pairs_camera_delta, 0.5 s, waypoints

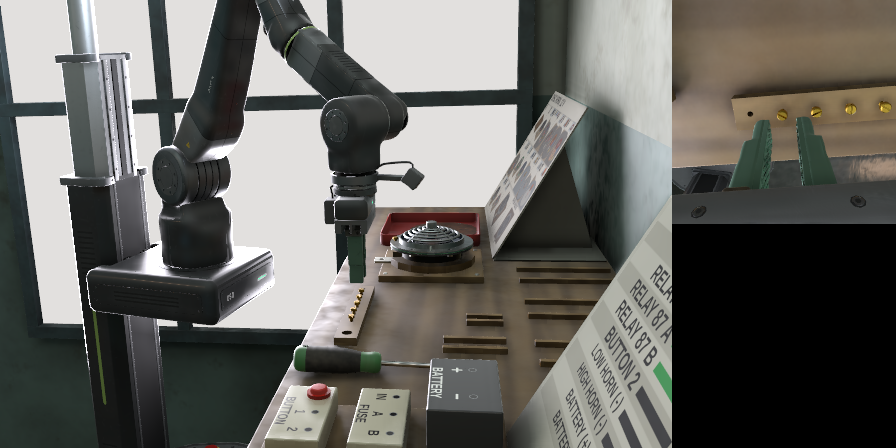R 33 72 1125, 4 97 23, -16 24 -96, 19. Base. Camera 378, -4 -97 -23

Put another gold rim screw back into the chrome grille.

position x=+2 y=+16 z=+4 rotation rx=-0.1 ry=+0.0 rz=+0.0 | base forward=+0 left=+0 turn_left=+0.0
